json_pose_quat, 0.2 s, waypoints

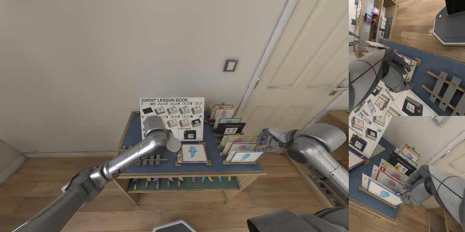R 373 -518 976, 0 1 -100, 98 -19 0, 18, tips 16 34 134, 25 67 136, 7 68 136, -11 69 131. L 489 -69 921, 51 6 -86, 52 78 36, 29, tips 15 -28 134, 26 -73 135, 7 -74 135, -11 -43 71. Base. Head -12 41. Camera 136 -20 1476, 73 -15 -66, -20 -98 0
{"right": {"position": [0.373, -0.518, 0.976], "rotation": [0.002, -0.771, -0.637, -0.001], "gripper": 0.018, "thumb": [0.016, 0.034, 0.134], "index": [0.025, 0.067, 0.136], "middle": [0.007, 0.068, 0.136], "ring": [-0.011, 0.069, 0.131]}, "left": {"position": [0.489, -0.069, 0.921], "rotation": [0.237, 0.315, 0.912, 0.115], "gripper": 0.029, "thumb": [0.015, -0.028, 0.134], "index": [0.026, -0.073, 0.135], "middle": [0.007, -0.074, 0.135], "ring": [-0.011, -0.043, 0.071]}, "base": [0.000, 0.000, 0.000], "head": [-0.205, 0.724]}

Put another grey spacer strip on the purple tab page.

{"right": {"position": [0.373, -0.518, 0.977], "thumb": [0.015, 0.034, 0.135], "index": [0.025, 0.068, 0.136]}, "left": {"position": [0.499, -0.054, 0.919], "rotation": [0.188, 0.264, 0.941, 0.096], "middle": [0.007, -0.073, 0.135]}}
